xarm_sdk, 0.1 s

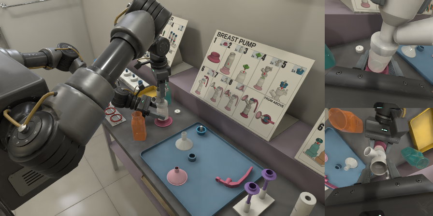R 602 -31 166, 0 0 -100, 53 85 0, 42. L 605 -35 50, 52 -77 -37, -83 -56 -1, 51. Base. Camera -8 -644 710, 57 57 -59, 68 -74 -6
right.set_servo_cartesian([602.2, -31.1, 166.1, 180.0, 0.2, 147.9])
right.set_gripper_position(326)
left.set_servo_cartesian([604.9, -34.7, 50.1, -179.2, -68.1, -56.9])
left.set_gripper_position(392)
base.move(0.0, 0.0, 0.0)

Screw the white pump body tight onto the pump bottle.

right.set_servo_cartesian([602.2, -31.3, 166.2, 180.0, 0.1, 145.9])
right.set_gripper_position(233)
left.set_servo_cartesian([605.1, -34.6, 49.9, -179.2, -68.1, -56.8])
left.set_gripper_position(344)
